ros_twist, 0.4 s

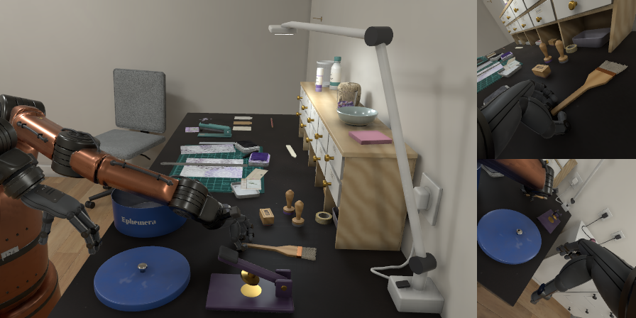R 600 89 905, 0 0 -100, 73 68 0, 81, tips 13 -10 103, 18 89 104, 3 90 105, -11 90 102. L 659 479 753, 44 21 -87, 44 -90 0, 13, tips 14 -21 90, 14 -58 92, 5 -36 62, -9 -34 55. Camera 1243 -95 1291, -69 63 -35, 67 74 1

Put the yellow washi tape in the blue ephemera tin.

right_twist: {linear: {x: 0.000, y: 0.000, z: 0.000}, angular: {x: 0.00, y: 0.00, z: 0.00}}
right_gripper: {position: 0.081}
right_thumb: {thumb_x: 0.000, thumb_y: 0.000, thumb_z: 0.000}
right_index: {index_x: 0.000, index_y: 0.000, index_z: 0.000}
right_middle: {middle_x: 0.000, middle_y: 0.000, middle_z: 0.000}
right_ring: {ring_x: 0.000, ring_y: 0.000, ring_z: 0.000}
left_twist: {linear: {x: 0.000, y: 0.000, z: 0.000}, angular: {x: 0.00, y: 0.00, z: 0.00}}
left_gripper: {position: 0.004}
left_thumb: {thumb_x: 0.000, thumb_y: -0.013, thumb_z: 0.000}
left_index: {index_x: 0.004, index_y: 0.021, index_z: 0.000}
left_middle: {middle_x: 0.000, middle_y: 0.000, middle_z: 0.000}
left_ring: {ring_x: 0.000, ring_y: 0.000, ring_z: 0.000}
